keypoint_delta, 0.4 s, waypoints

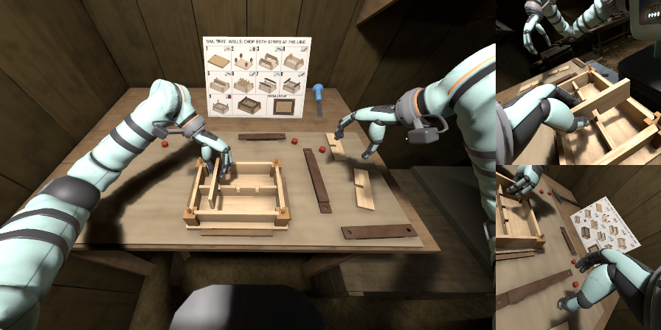R 243 278 290, 0 100 0, -49 0 87, 60, tips 13 3 105, 20 75 105, 6 75 105. L -78 358 267, -1 90 -43, -100 -1 1, 4, tips 12 -30 105, 20 -46 106, 5 -47 105. Base. Head 1 42. Camera 462, 0 77 63, 100 0 0

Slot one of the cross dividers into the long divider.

R500500500502500496498500504t500499500i500501500m500501500 L501508500502498498493499499t502481492i498511495m499507497 B500500500 E500500
